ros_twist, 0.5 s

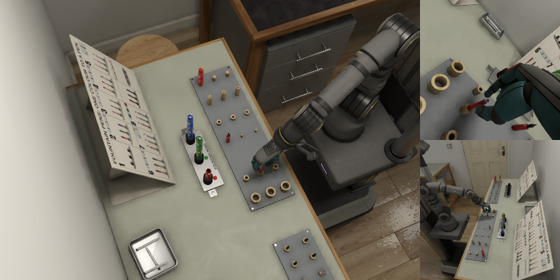R 409 85 926, 0 0 -100, 100 0 0, 8, tips 13 25 104, 13 55 104, 5 37 61. Base. Camera 776 476 2148, -19 -39 -90, -92 38 3

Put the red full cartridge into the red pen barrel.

twist: {linear: {x: 0.000, y: 0.000, z: -0.002}, angular: {x: 0.00, y: 0.00, z: 0.00}}
gripper: {position: 0.011}
thumb: {thumb_x: 0.000, thumb_y: -0.010, thumb_z: 0.002}
index: {index_x: 0.000, index_y: 0.004, index_z: 0.002}
middle: {middle_x: 0.000, middle_y: 0.000, middle_z: 0.006}
cmd_vel: {linear: {x: 0.000, y: 0.000}, angular: {z: 0.000}}
